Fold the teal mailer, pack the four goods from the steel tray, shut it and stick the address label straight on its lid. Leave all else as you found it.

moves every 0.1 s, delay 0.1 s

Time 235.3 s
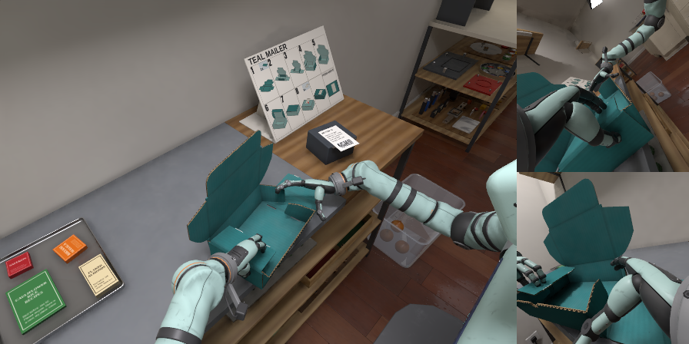C543 R525665392444539427418485556080t513469589i518610590m503610591e631666375 L497664350521592534452540422047t512490605i517431606m503430605e466635247

R499487500492502496500
R499487500492502496500
R499488499492502496500
R499489499493501496500
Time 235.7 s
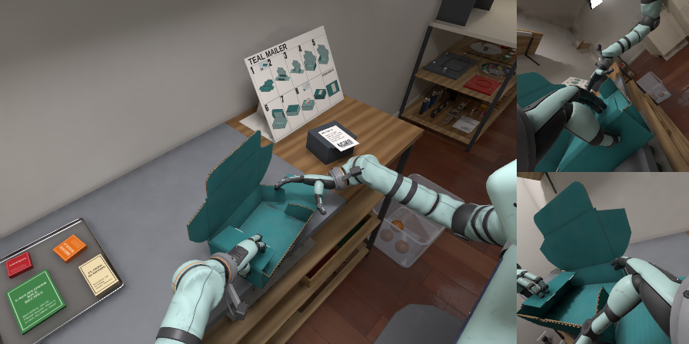C543 R524660392444534425419498559080t513469589i518610590m503610591e632663379 L497664350521592534452540422047t512490605i517431606m503430605e466635247

R500493500496501497500
hold
R500498499
hold
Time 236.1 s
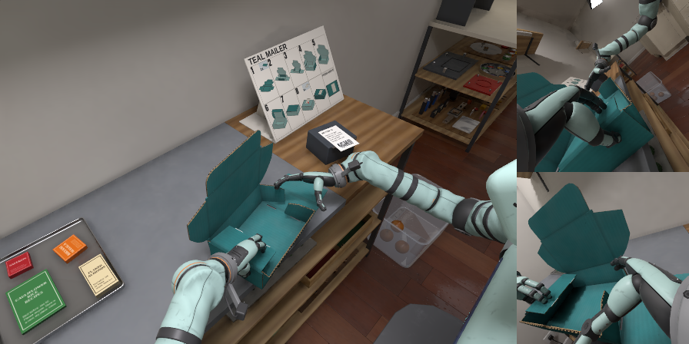C543 R523659392444533424420502560080t513469589i518610590m503610591e632661381 L497664350521592534452540422047t512490605i517431606m503430605e466635247

R500498499500500501500t500503502i500496503m500497502
R499499501499501502500t500508507i500491507m500492507
R498499504499503503500t500511509i500487509m500488509
R496499505498504504500t500510507i500488508m500488508
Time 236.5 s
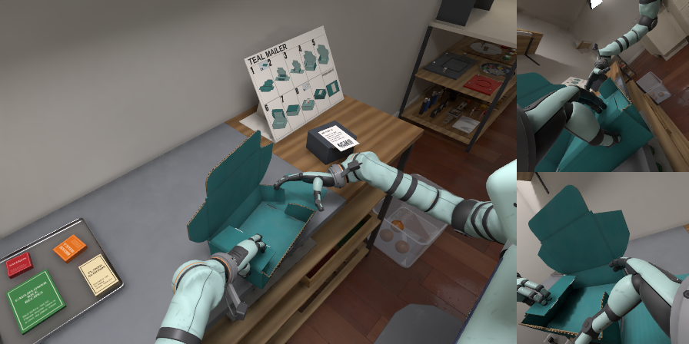C543 R523659393442531425421501561080t513475595i518602596m503604597e632662380 L497664350521592534452540422047t512490605i517431606m503430605e466635247

R495499505498504505500t500507504i500490507m500489507
R495500506498505505500t500504502i500496502m500495503
R495500506498505505500t500504502i500496502m500496502
R495499505499505505500t500505503
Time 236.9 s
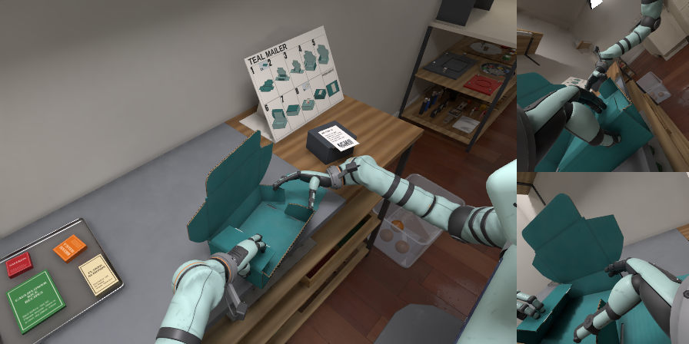C543 R520659396435524428425497566080t513483600i517593602m503594603e629665376 L497664350521592534452540422047t512490605i517431606m503430605e466635247

R494499505499505504500t500502501i500494502m500497501
R495499505498504504500t500494497i500499501m500500501
R496499504498503504500t500501500
Rt500510503i500498501m500498500
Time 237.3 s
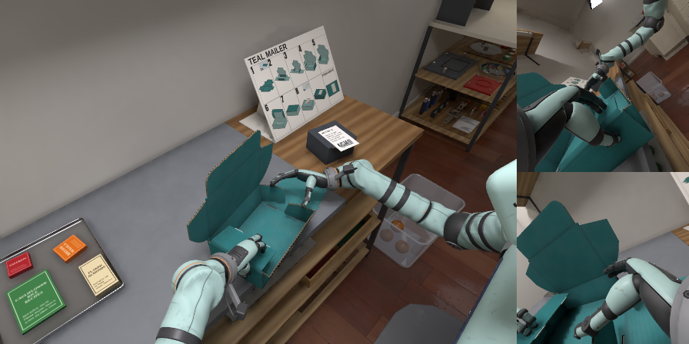C543 R517659399430518431430495571080t513482600i517591603m503593604e626668374 L497664350521592534452540422047t513490605i517431606m503430605e466635247

R500499500500501501500t500500499i500501500m501500500
Rt500499500
Rt500498500m500501500
Rt500501501
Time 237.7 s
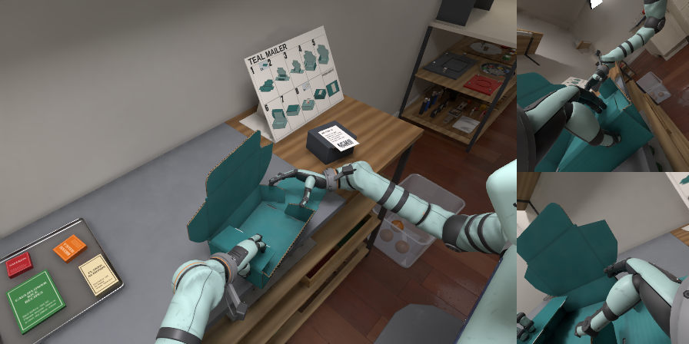C543 R517659399429517432430494571080t513485601i517592603m504593604e626668373 L497664350521592534452540422047t513490605i517431606m503430605e466635247

R501500499500501500500
R501502499500502499500
R501502499500502499500
R501501500500502500500
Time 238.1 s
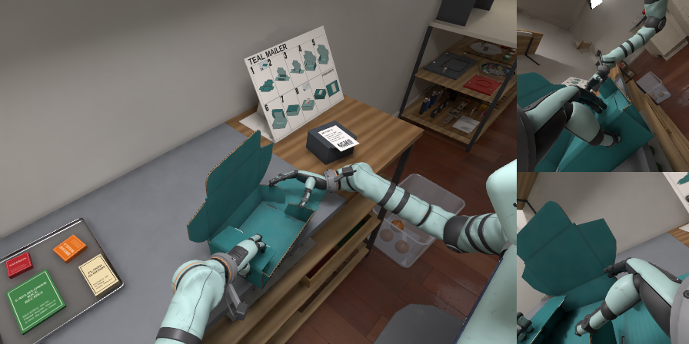C543 R517660399427518433432495573080t513487602i517592603m503592604e627668372 L497664350521592534452540422047t513490605i517431606m503430605e466635247

R501500499
R501499499 Lt500499500
R501499499
hold
Rt500502501i500495502m500497501
R501499500500501500500t500505502i500492502m500495501
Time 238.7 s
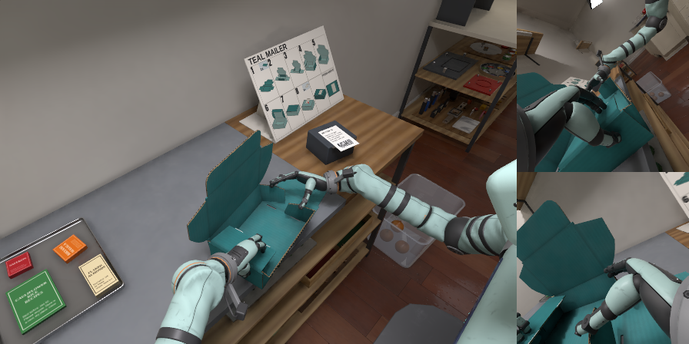C543 R517661399427517434433495574080t513487602i517592603m504593604e627669372 L497664350521592534452540422047t512490605i517431606m503430605e466635247

hold
R500499500500501501500m500496501
R500500500501501501500i500498500m500495501
R500500500501501501500t500502501m500495501
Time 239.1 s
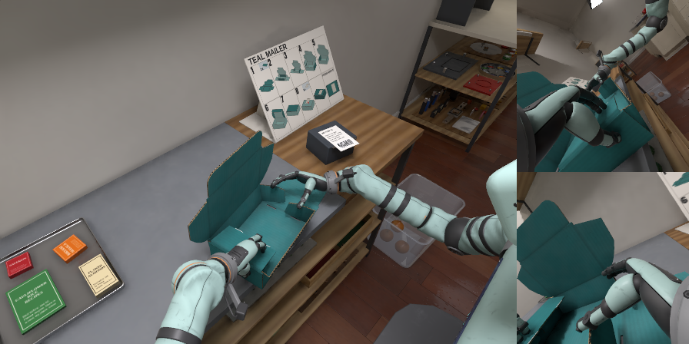C543 R517661399426517435434494575080t513491604i517584605m504588605e627669371 L497664350521592534452540422047t512490605i517431606m503430605e466635247

R500500500501501501500t499503501
R500500500501502500500t499509502i500496501m499499500
R500500500501502500500t499519503i500490502m499496500
R500499500501501501500t500524502i500486502m499494500
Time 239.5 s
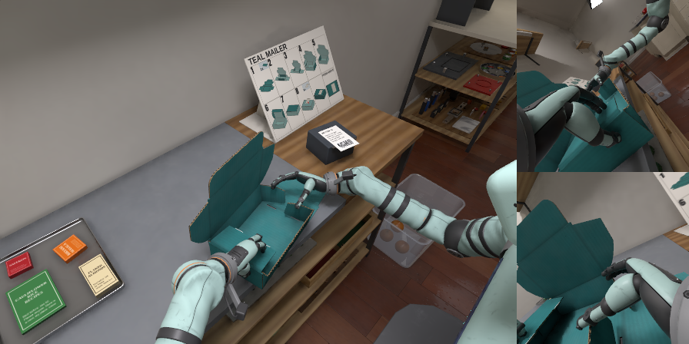C543 R517661400424518437435492576074t514496605i517581606m504584606e627670370 L497664350521592534452540422047t512490605i517431606m503430605e466635247

R500499500t500516501i500491501m499495500
R500499500501501501500t500504499i500499500m500498500
R501499500t499482498i500512498m499504500
R501498499500500500500t499481498m499505500
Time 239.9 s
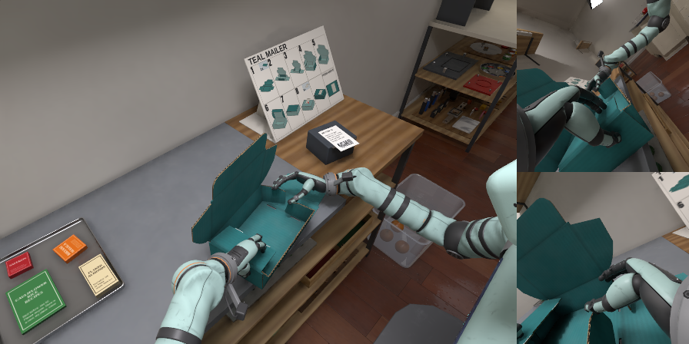C543 R517662400423517438436490577050t514513606i517572607m504579605e626671369 L497664350521592534452540422047t512490605i517431606m503430605e466635247

Rt498481497m499505499
Rt497486496
Rt496489497
Rt494491497
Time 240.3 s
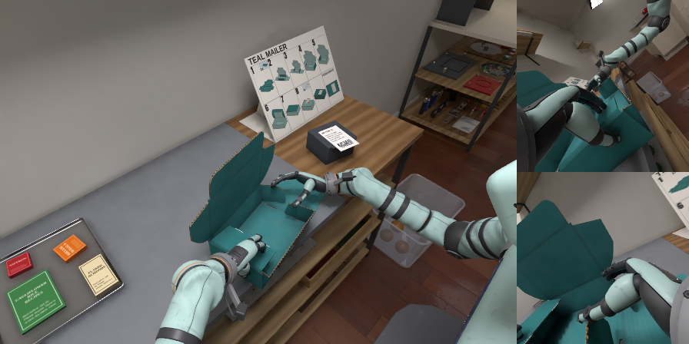C543 R517661400423517438436491577075t517496604i517582605m503585605e626670370 L497664350521592534452540422047t512490605i517431606m503430605e466635247

Rt493493498
hold
Rt492496498
R501500500t491498499m500499501
R501501501501500501500
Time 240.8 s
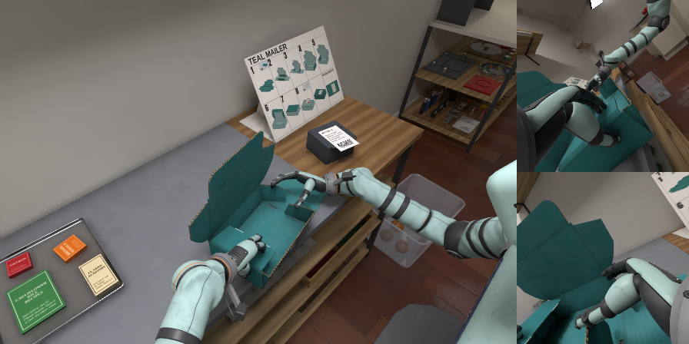C543 R516661400423517438436491577079t516492604i517582605m503585605e626670370 L497664350521592534452540422047t512490605i517431606m503430605e466635247

R500501501502500501500t490499499
R500501501502499501500t490500499m500499500
R501501501502499501500t489500498
Rt489499498
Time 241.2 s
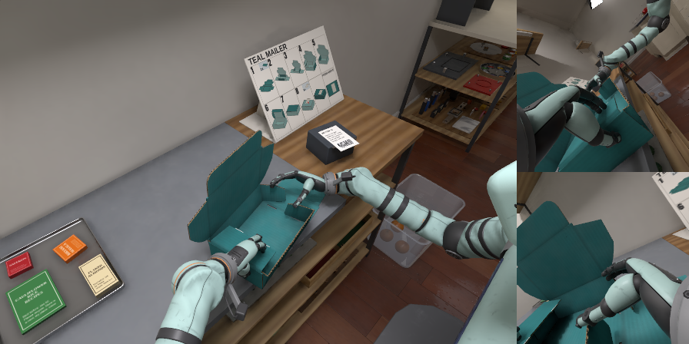C543 R516661401423517438436489576075t515495605i517582605m504583605e625670370 L497664350521592534452540422047t512490605i517431606m503430605e466635247

R501501500501500501500
R501502501502500502500
Rt490495498
R501501499t489494498
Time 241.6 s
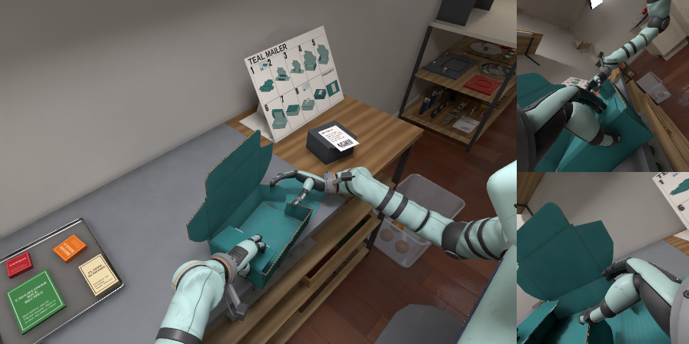C543 R516661401423517439437487576072t514498605i517582605m504583605e625671369 L497664350521592534452540422047t512490605i517431606m503430605e466635247

R501501499
Rt488493497
hold
Rt488493496
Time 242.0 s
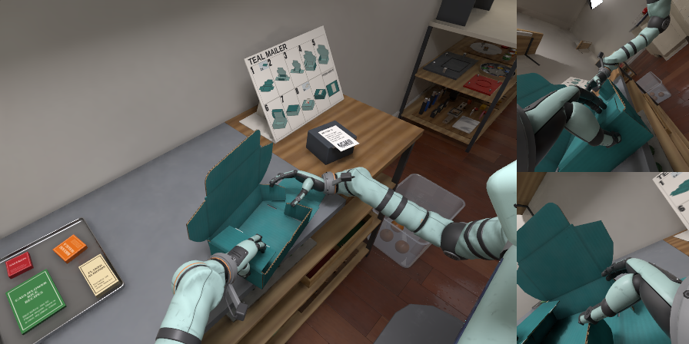C543 R516661401423517439437487576072t514498605i517582605m504583605e624671369 L497664350521592534452540422047t512490605i517431606m503430605e466635247

Rt488492496 L501499500499500501500t500493500i500503500m500501500
L501500501498500501500t500492499i500504499m500502499
R501501499500500500500t494494498 L501501501497500501500
R501501499 L501500501497500502500t501493499i500505500m500503500
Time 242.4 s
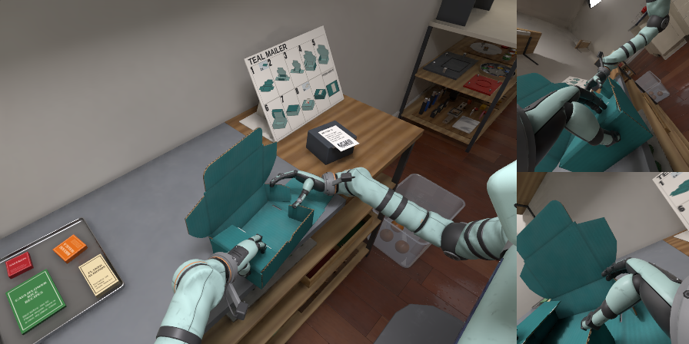C543 R516661401423517439437487576076t508494603i517582605m504583605e624671369 L497665350520593532451538421043t512487605i518432605m503430605e466634248

R501501499500500499500t496497498 L502500501497500502500
Rt497498499 L502501502497500502500
L501501502497500502500t501494499i500504499m500502500
R501500500499499500500t498499499m499500500 L501501502498500502500t500496500i500502500m500501500
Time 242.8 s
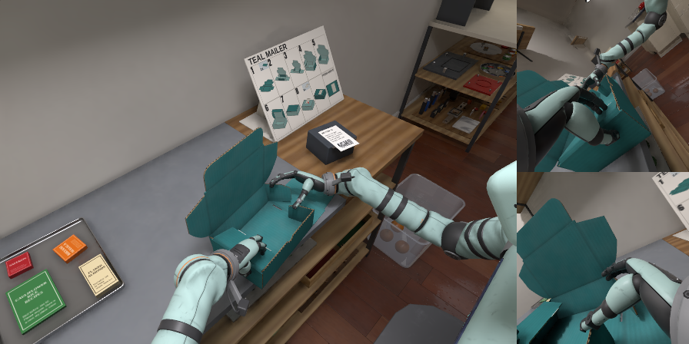C543 R516662401423518439437488577078t509492604i517582605m504583605e625671369 L497665351517595528450533420040t512486604i518434606m503433605e465633250

R501500500t499500499 L501501502498501502500t500497500i500501500
L501502502497501501500t500499500
R501501499t501500500m498500500 L501502502498500501500i500500499m500499500
R501501500499500499500t501500500 Lt500499500i500499500
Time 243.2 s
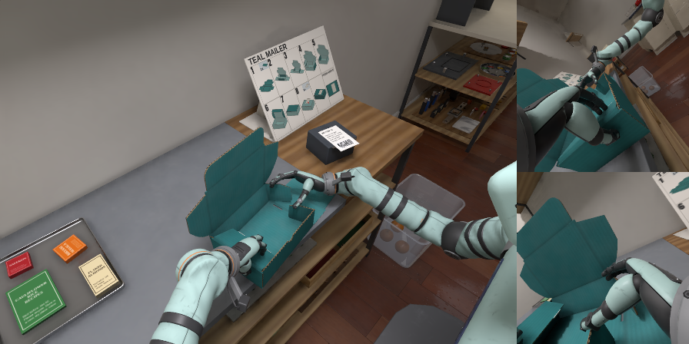C543 R516662401423517438436489576077t509494603i517582605m504583605e625671370 L497666351515596524449529419039t513486604i518435605m503433605e465632252

Rt501501500 Lt500499500
Rt502501501m498499500
R500500499500500500500t503502501 Lt500499500
R501500499
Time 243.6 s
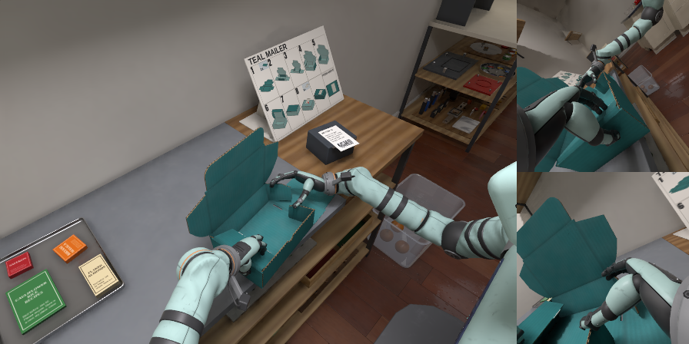C543 R516662401423517438436489576076t511494604i517582605m504584605e625670370 L497666351515596524449528419041t513487604i518434605m503432605e465632252

R502500499498500499500 Lt500499500
R502500498497500498500m497498500
R502499498498500497500 Lt500499500
R502499499498500498500
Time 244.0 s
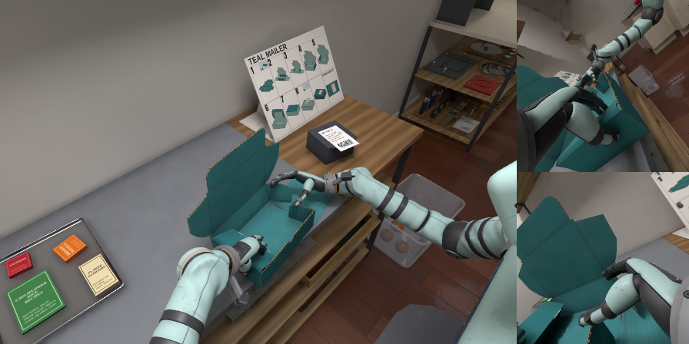C543 R516662401423517438436491577074t513496604i517582605m504583605e626670370 L497666351515596524449528419042t513487604i518434605m503432605e465632252

R502500499497500498500
R502500498497500498500
R503500498498500498500
R502500498498500498500
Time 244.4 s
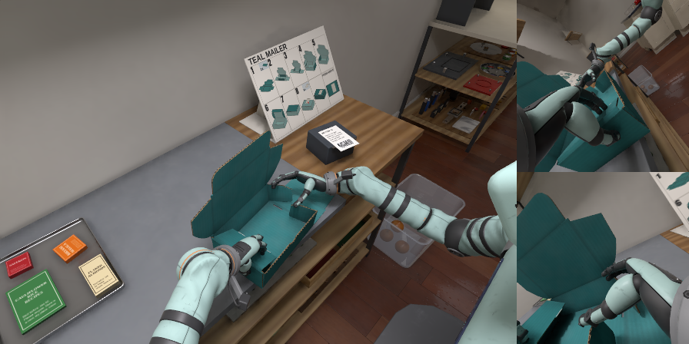C543 R517661400424517438436495577074t513496604i517582605m504583605e627669371 L497666351515596524449528419042t513487604i518434605m503432605e465632252

hold
hold
Rm497500501
hold
L501500500499501500500t500494500i500503500m500501500
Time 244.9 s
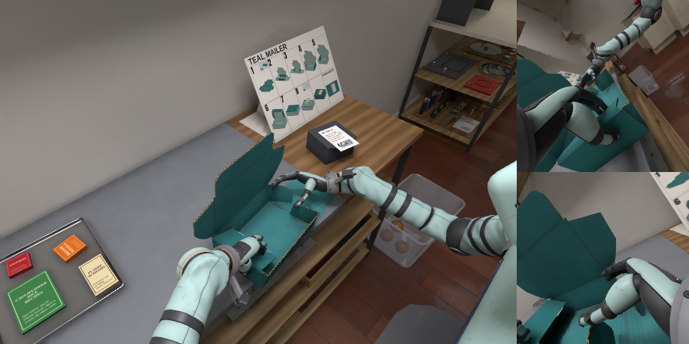C543 R517661400424517438436496577074t513496604i517582605m503583606e628669371 L497666351515596524449528419042t513487604i518434605m503432605e465632252

L501501500498502501500t500492500i500504500m500502500
L501501501498502502500
L501501501498503501500t500493499i500504499m500502500
Rm498499499 L501502501498503501500
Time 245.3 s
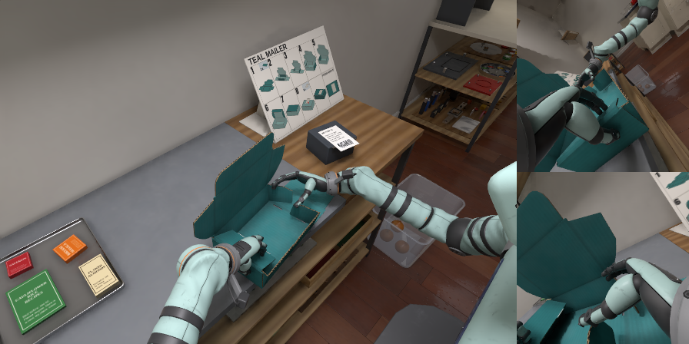C543 R517661400424518438436496577074t513496604i517582605m503583606e628669371 L496666351514597521446525420038t513485605i518435605m503433605e464631254

L501503501498503502500
L501503501498503502500t499494499
Rm498500500 L502504501498503501500
L502504501498502501500t498494499
